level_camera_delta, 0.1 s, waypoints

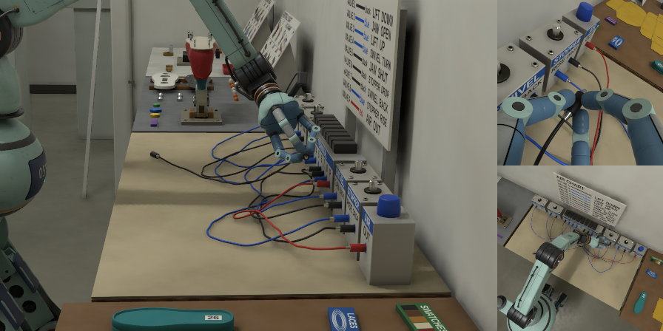R 111 410 1540, 37 44 -82, -93 15 -34, 11, tips 0 -15 146, 9 5 145, -13 8 146. Base. Camera 1344, 1 28 96, 100 -2 0

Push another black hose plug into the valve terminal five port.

R523504504500499493489t500504498i499499499m504496497 B500499500
